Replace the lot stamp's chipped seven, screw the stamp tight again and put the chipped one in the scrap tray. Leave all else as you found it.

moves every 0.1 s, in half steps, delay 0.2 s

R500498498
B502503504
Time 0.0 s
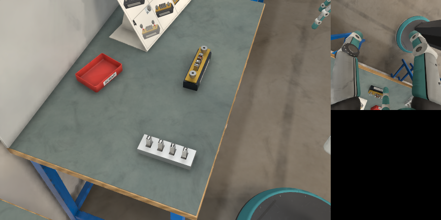C552 R644669474500600500428500431158t500410647i585472647m553573647r447573647l415472647e642532405

B506511516
B511522531
B515532546
B519541557
B521546564
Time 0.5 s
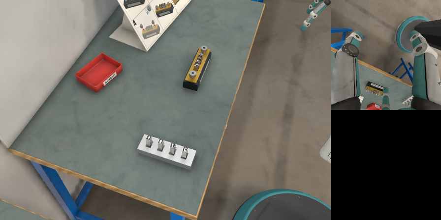C552 R630669471500600500433500426158t500410647i585472647m553573647r447573647l415472647e634531403

B522549568
R504500500 B522549569
B521546565
B518540557
B515532546
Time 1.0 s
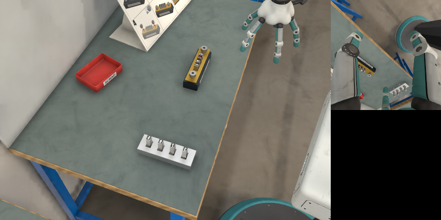C552 R574670450500600500453500412158t500410647i585472647m553573647r447573647l415472647e597532387

B511522533
B505511517
hold
hold
hold
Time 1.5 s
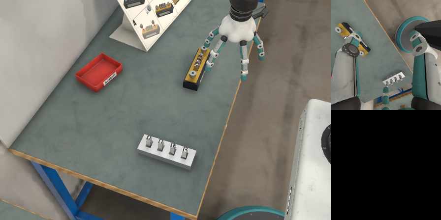C552 R548669434500600500465500406158t500410647i585472647m553573647r447573647l415472647e577532372

hold
hold
hold
hold
hold
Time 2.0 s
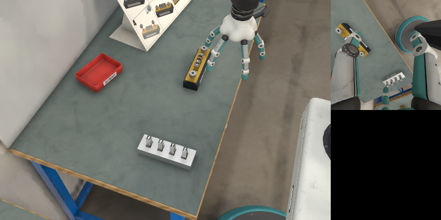C552 R549670435500600500465500406158t500410647i585472647m553573647r447573647l415472647e577532372

Ri502499499l498499499
Ri510497495l490497495
Ri519494489l481494489
Ri518494489l482494489
Ri516495489l484495489
Ri512496490l488496490
hold
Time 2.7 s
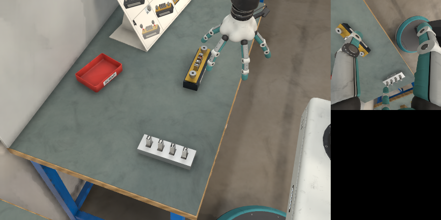C552 R549670435500600500465500406158t500410647i603467637m553573647r447573647l397467637e577532372

Ri505499496l495499496
hold
R501502506500506500500t500504500i501500500m498497500r502497500l499500500
R498506516500514500500t500507500m496494500r504494500
R495512527500522500500t500510500m494492500r506492500
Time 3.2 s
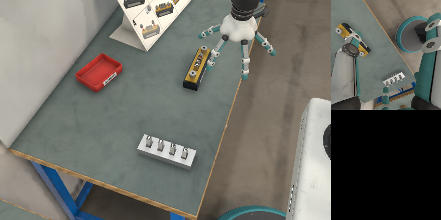C552 R549670435500600500464500407158t500410647i613464629m553573647r447573647l387464629e577532372

R494516535500530500500t500511500m494492500r506492500
R494518539500534500500t500509500m494491500r506491500
R494518539500534500500t500507500m494491500r506491500
R494518541502532500500t500505500m494491500r506491500
R494516541502532500500t500505500m493491500r507491500
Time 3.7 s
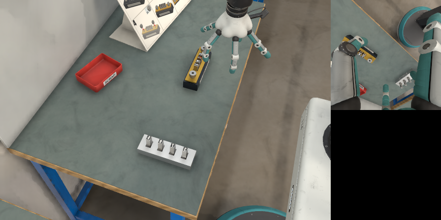C552 R547674444500600499442500419134t500425647i613464629m544561647r456561647l387464629e574536379

R492516541500534502500t500506500m493491500r507491500
R492516541500534502500t500507500m493491500r507491500
R494518539502534500500t500508500m493491500r507491500
R494518539502534500500t500508500m493491500r507491500
R494516539500534500500t500508500m493491500r507491500
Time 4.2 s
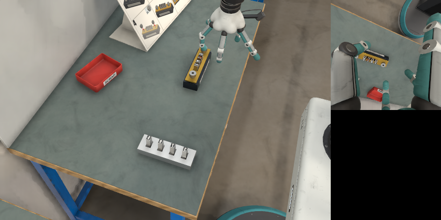C552 R545679456500600500419500442106t500434647i613464629m535547647r465547647l387464629e572544388

R496516539500534500500t500508500m493490500r507490500
R496516539502532500500t500508500m493490500r507490500
R494516539502532500500t500509500m493490500r507490500
R492516539502534502500t500511500m493491500r507491500
R492516539500534502500t500511500m496495500r504495500
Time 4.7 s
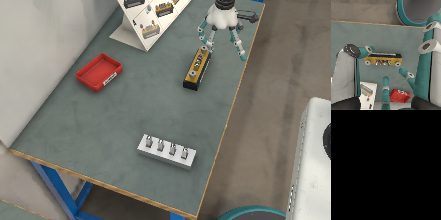C552 R543684468500600500404500470076t500446647i613464629m525534647r475534647l387464629e570552396

R494514539500534500500t500512499m497496499r503496499
R494516541502534500500t500511499
R492516541502534500500t500505498m497496498r503496498
R492514539500534500500t500515494i497500502m491487494r509487494l503500502
R494514539500532500500t500501500i500499500m501500500r500500501l500499500
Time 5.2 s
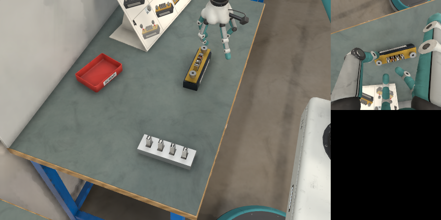C552 R540689479500600500400500503052t500463646i613464629m519526646r481526646l387464629e568562403

R494514539502532500500t500501502i501500499l499500499
R493512531502528502500t500499501i501500499m501502501r498502501l499500499
R494508521502520502500t500500502i501500499m502504502r497504501l499500499
R499502510502512500500t500500501
R500498502r498503501
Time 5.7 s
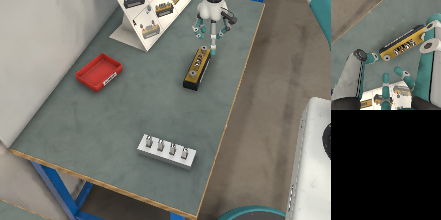C552 R538694490500600500405500532044t500468645i612464630m517524645r483524646l388464630e567574409

hold
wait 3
R502496498
R502494496
hold
hold
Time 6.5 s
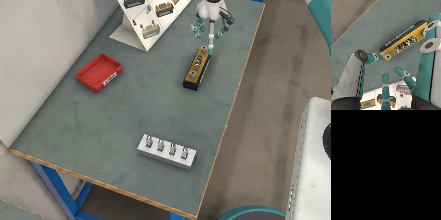C552 R538694491500600500406500535049t500467647i613463629m519526647r481526647l387463629e567576410

R502500498t500501500m500499500
R498510496
R496524496t500509496i498501502m495493497r504494497l502501502
R491540495t500502500i500499500m499499500r501499500l500499500
R489548495t500504499i499500500m498497499r502497499l501500500
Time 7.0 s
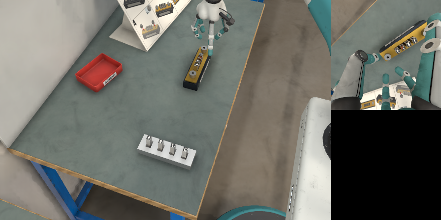C552 R537695490500600500406500535048t500468647i613463629m519526647r481526647l387463629e566576410

R492550497498500502500t500511495i496501503m494491495r506492496l504501503
R498548496t500499501i501500500m500500501r499501501l499500500
R502536498m502502502r499502502
R502522498502500500500
R500510498m502503501
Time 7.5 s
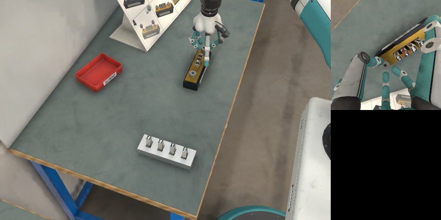C552 R536709490500600499406500535033t500476644i611464631m514519644r485521645l389464631e565586413

hold
hold
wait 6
R502498500t500503500m498498500r502497500
R502500502t500505500m497496500r503495500
R502500500502498498500t500505500
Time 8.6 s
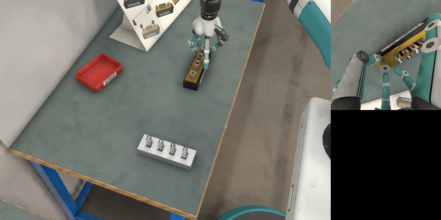C552 R535711490500600500406500535042t500471647i612463629m517523647r483524647l388463629e564588413

Rt500505500m497496500r503495500
R500496498500500500500t500505500m497496500r504495500
Rt500505500m497496500r504495500
Rt500505500m497496500r504495500
Rt500505500m497496500r501499499
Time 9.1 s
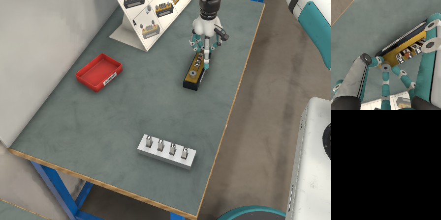C552 R535712491500600500406500534028t500479647i612463629m513518647r487518647l388463629e564589413

Rt500503500m497496500
Rt500502499m499498499r503496498
Rt500505497i497501503m497496497r506492497l503501503
Ri495502505l505502505
Ri494502505l506502505
Rt500506497i494502505m497496497r505493496l506502505
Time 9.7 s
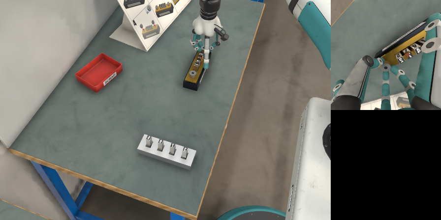C552 R535711491500600500406500534022t500482647i612463629m511516647r488517648l388463629e564589413

Ri494502505m497495497l506502505
Rt500507496i494502505m496494497r506492495l506502505
Rt500508496i494502504r506491495l506502504
Rt500509495i494502504m495494496l506502504
Ri494502504l506502504
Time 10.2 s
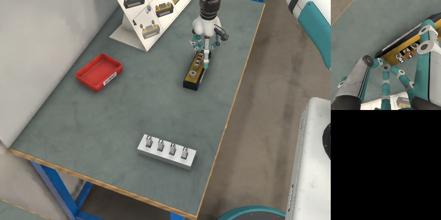C552 R535712491500600500406500534021t500482647i604466637m511515646r489516648l396466637e564589413

Ri493502504l507502504
hold
hold
R500496498i497501502l503501502
hold
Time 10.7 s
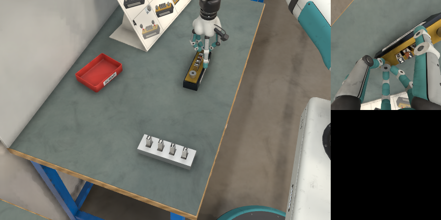C552 R535712491500600500406500534021t500483646i594469643m511515646r489516648l406469643e564589413

Rt500507496i497501501m497495497r506492495l503501501
Rt500506497i499500500m497496498r505493496l501500500
hold
Ri500500499l500500499
R502498498
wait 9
R502496498500494500500
R502496498500480500500
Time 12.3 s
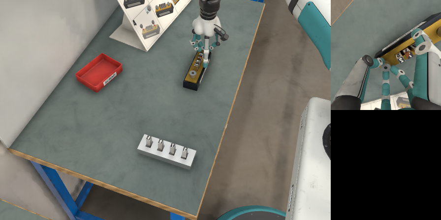C552 R535712491500600500406500534021t500482647i590470644m511515646r489516648l410470644e564589413

R502498498500472500500
R502498498500470500500
R502496498500470500500
R502498498500470500500
R502498498500470500500
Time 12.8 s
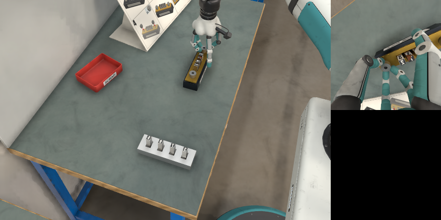C552 R535712491500600500401500517021t500482647i590470644m511515647r489516648l410470644e564589413

R500496498502470500500
R500498498502470500500
R502498498500470500500
R502496498500468500500
R502498498500470500500
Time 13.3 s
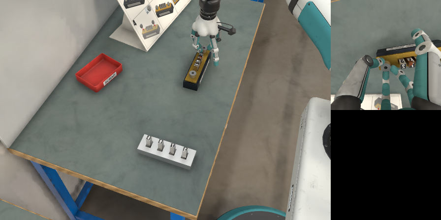C552 R535712491500600501401501488021t500482647i590470644m511515647r489516648l410470644e564589413

R500498498500470500500
R500498498500470500500i500500501m498494497
R500498496500470500500t500508496r506492496l500500501
R502498498500470500500t500509495m499493496r506492495
R502498498502468500500i499501501l501501501
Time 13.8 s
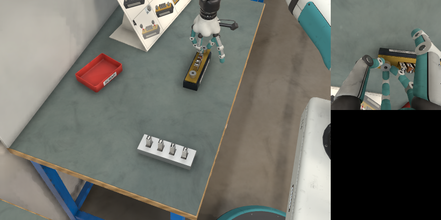C552 R535711491500600500408500460021t500482647i590470644m509515646r489516648l410470644e564589413

R502498498502468500500
R500498498500476500500m498494497r506491495
Ri499500500
hold
hold
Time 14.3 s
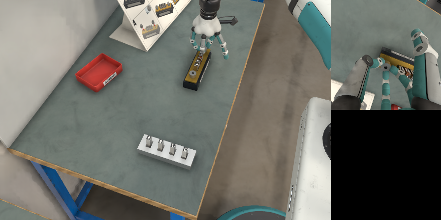C552 R535712491500600500423500437020t500482647i590471645m510514646r489515647l411471645e564589413

R502498496502486500500
R502498496502462500500
R502498498502444500500t500508496m499495498r504492496
R500498498500438500500t500507497m500496499r503493497
R500496498500440500500t500508496m498496498r504492496
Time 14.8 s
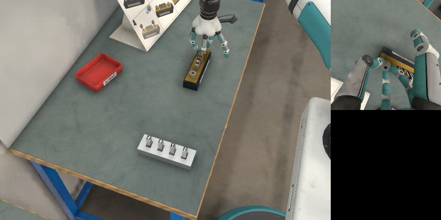C552 R535712491500600500432500426020t500482646i589471645m510514646r489515647l411471645e564589413

R500496498500440500500t500509496m497495498
R502498498500452500500t500510495m496494497r504491495
hold
Rt500508496m497495497r504492496
Rt500507497m499496498r503493497
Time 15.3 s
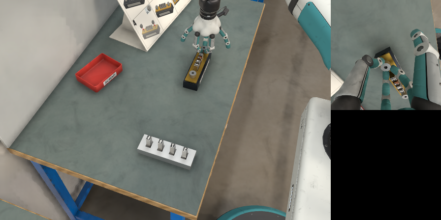C552 R535712491500600500480500402021t500482647i589471645m511514646r489515647l411471645e564589413

Ri501500500l499499500
Rt500504498m499498499r502497498
Rt500500499i499500500m499500500r500499500l501500500
Rt500499500i499500500m500501500r500500499l501501500
Rr499500500
Rt500499500m501501500r499501500
Rr499501500
Rt500497500m502503500r498503500
Rm502502500
Ri507498497l493498497
Ri513496493l488496493
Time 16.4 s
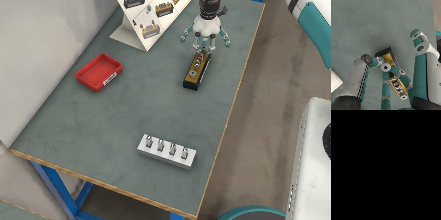C552 R535712491500600500482500402026t500479647i589471645m512516647r488517648l411472645e564589413

Ri513496492r500500499l487495492
Ri513496491r500499499l487495491
Ri512496491l489496492
Ri510497492l492497494
Ri507498494l493498494
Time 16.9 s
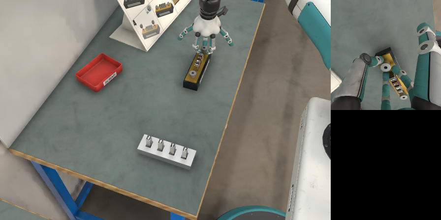C552 R535712491500600500482500402030t500477647i602467638m514518647r487519647l398467638e564589413

hold
hold
hold
hold
hold
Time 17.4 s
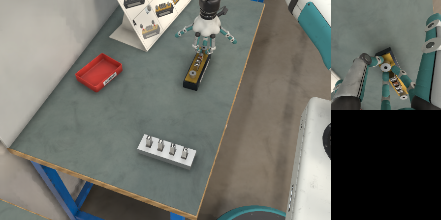C552 R535712491500600500482500402030t500477647i612464629m514518647r486518647l388464629e564589413

R502496498500514500500
R502496498500538500500
R502498498500554500500
R502498498500560500500
R500498498500562500500
R500498498500560500500
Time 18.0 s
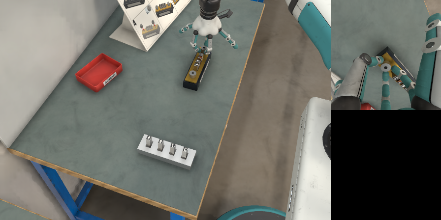C552 R536712491500600500453500412030t500477647i612464629m514518647r486518647l387464629e564589413

R502498496500560500500m499501500
R500498496502560500500
R500498496502560500500m498503501
R500498496500560500500m499504501
R500500498500560500500m500505501
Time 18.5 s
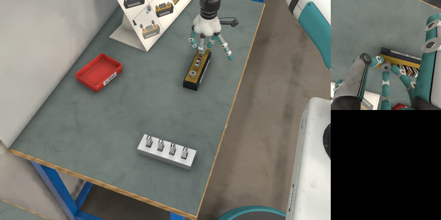C552 R535711491500600500412500452028t500477647i612464629m513516646r486518647l387464629e564589413

R500500498500560500500m501505501
R502498498500562500500
R502496500500562500500m501499500
R502496498502560500500
R502496498502560500500
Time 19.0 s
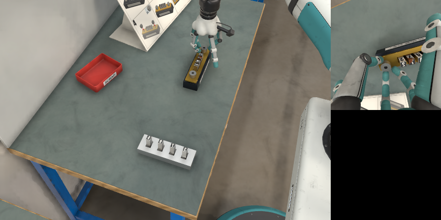C552 R535712491500600499400500509031t500477647i612464629m513520647r486518647l387464629e564589413

R502496498500560500500
R502498498500560500500
R502498498500560502500
R502496498500560502500
R502496498500560500500
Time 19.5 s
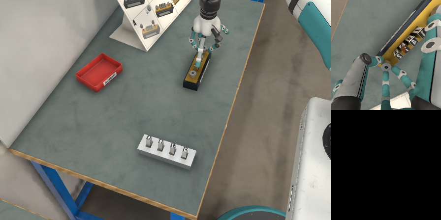C552 R535712491500600500421500562030t500477647i612464629m513519647r486518647l387464629e564589413

R502498498500560500500
R500498496500560500500
R502498496500560500500
R502496498500560500500
R502496498500560500500
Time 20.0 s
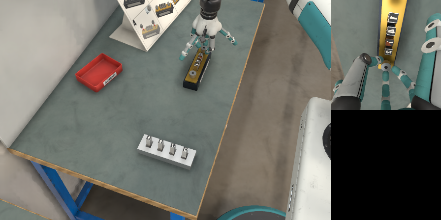C552 R535711491500600500468500595030t500477647i612464629m513519647r486518647l387464629e564589413

R500498498502560500500
R500498498502546500500
R500496498500522500500
R502496498
hold
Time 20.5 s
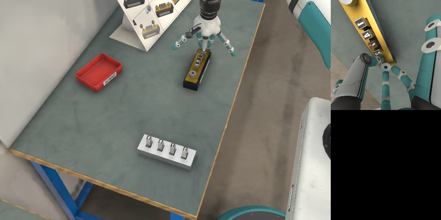C552 R535711491500600501517499598030t500477647i612464629m513519647r486518647l387464629e564589413

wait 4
Rt500504500m498497500r502497500
Rt500506500m497496500r503496500
Rm497496500r503496500
Rt500501499m497496500r503496500
Rt500502499m500499500r501499500
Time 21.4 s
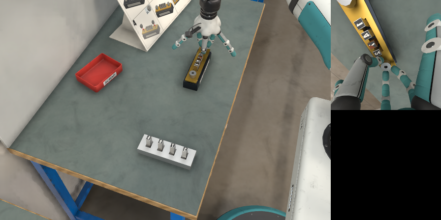C552 R535711491500600500518500598025t500479647i612464629m512517647r488517647l387464629e564589413

Rt500506497i499500501m498497498r503497498l501500501
Rt500510496i496501504m496495496r504495496l504501504
Rt500512494i494502505m495494495r505493495l506502505
Rt500511495i494502505l506502505
Ri494502505m496494496r505494496l506502505
Ri494502505l506502505
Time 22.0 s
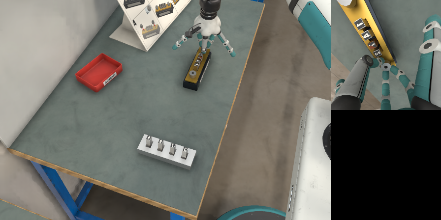C552 R535711491500600500518500598021t500481647i610464632m510515646r489515647l390464632e564589413

Ri494502504l506502504
Ri494502504l506502504
Ri494502504l506502504
Ri493502504l507502504
hold
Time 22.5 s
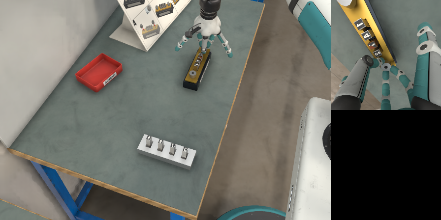C552 R535711491500600500518500598021t500481647i600467639m510515646r489515646l399467639e564589413

Ri494502503l506502504
Ri495502503l506502503
hold
Ri497501502l502501501
Rl501500500
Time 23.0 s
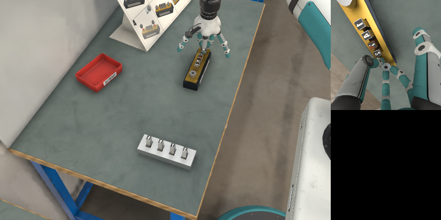C552 R535711491500600500518500598021t500481647i592470644m510515646r489515646l407470644e564589413

hold
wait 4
R500496496500482500500
R500496496500450500500
R502498498500430500500
R502496498500422500500
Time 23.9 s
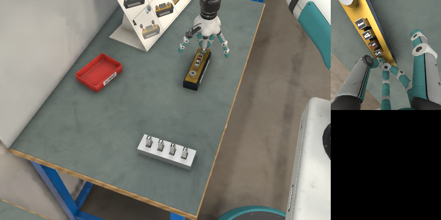C552 R535711491500600500512500599021t500482647i589471645m510515646r489515647l411471645e564589413

R502496498500422500500
R502498498500422500500
R502496498500422502500
R502496498500422502500
R502498498502422500500
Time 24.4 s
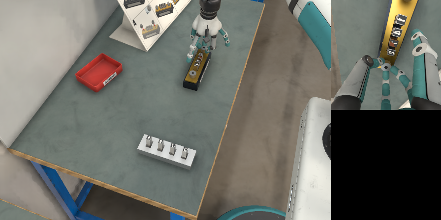C552 R535711491500600500444500583021t500482647i589471645m510515646r489515647l411471645e564589413

R502496498500500500500
R504498496t500512494r503496498
Rm498496498
Ri501498499r501495498
hold
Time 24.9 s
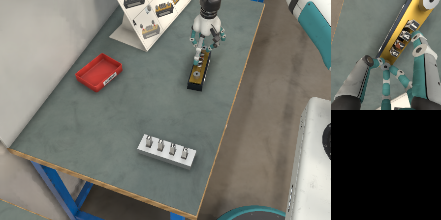C552 R535711491499600499424500565017t500482647i589473646m509513645r492514645l411471645e564589414

R502498498500500500500t500509495
Rt500504498i500499500m499498499r500497499
Rt500499500i500500501m499500500r500501500
Rm500501500
Ri499500500m501501500r499501500
Rt500500499i501499499m501501500r499501500
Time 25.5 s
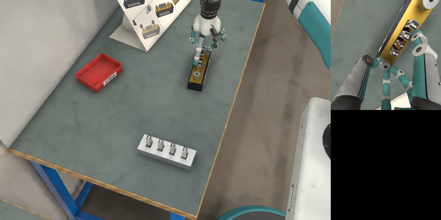C552 R535711491499600500423500564019t500481647i590472646m510513645r491515646l411471645e564589413

Rt500499500i501499499m501502500r498501500
Rt500497500i499500500m502502500r498503500
Rt500497500i499500500r498502500
Rt500498500m501501500r499501500
Ri499500500m500499500
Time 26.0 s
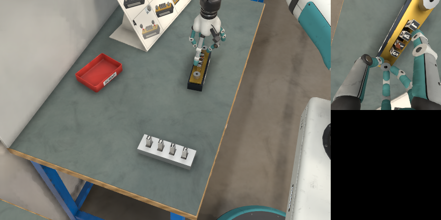C552 R535711491499600499423500564024t500479647i590472646m511516645r490517646l411471645e564589414

Rm499499500
hold
Ri499500501
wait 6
R500496498500506500500
R502496496500528500500i500499500
R502498496500550500500i507497496m501501500l493498497
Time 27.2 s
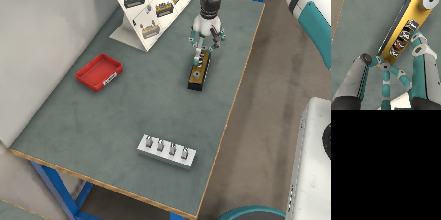C552 R535711491499600499424500565026t500477647i589473646m511515645r489518646l411471645e564589414

R502498498502560500500i512495493m501502501r499500501l486496492
R502498498502560500500i512496493
R502496496500560500500i510497494l491497494
R502496496500560500500i509497493m501501501r499500500l492497494
R500496498500560500500i509497493l492497494
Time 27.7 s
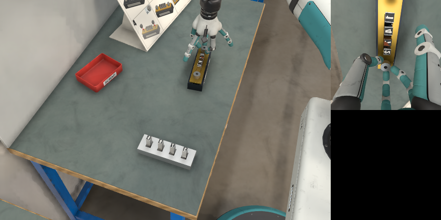C552 R535711491499600500463499593027t500477647i599468640m512517646r488518647l399467639e564589413

R500498498500560502500i508497493l492498494
R502498498500554502500i507497494m501501500l494498495
R502496498500532500500
hold
Rl499500499
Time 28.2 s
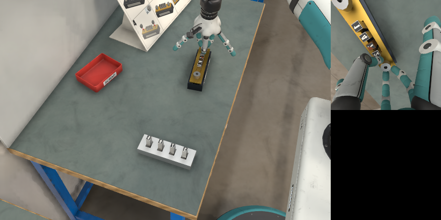C552 R535711491499600500516500599028t500477647i611464631m513518647r487518647l389464631e565588413

R502498498l499500499
Ri500500499
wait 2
Rt500503499m499499500r501498500
Rt500506499m497496500r503496500
Ri501500500
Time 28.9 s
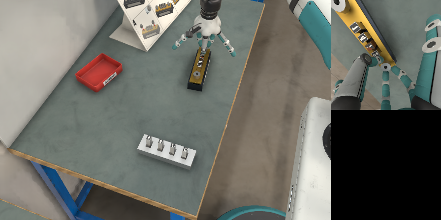C552 R535711491499600500517500599029t500477647i612464629m513518646r487518647l387463629e564588413

Rt500505500m497496500r503496500
Rt500499500m497496500r500500499
Rt500503499i499500501m499498499r502497499
Rt500506497i496501504m497496497r504495497l503501503
Rt500509496i494502505m496495496r505493496l506502505
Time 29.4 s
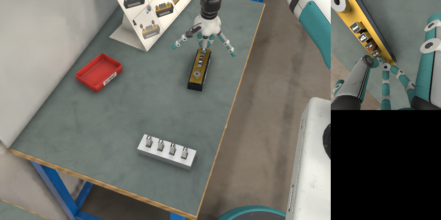C552 R535711491499600500517500599022t500481647i613463629m511515648r489516647l387463629e564588413

Rt500507497i494502505m497496497r504495497
Ri494502505l506502505
Ri494502505l506502505
Ri494502505l506502505
Ri494502504l506502504
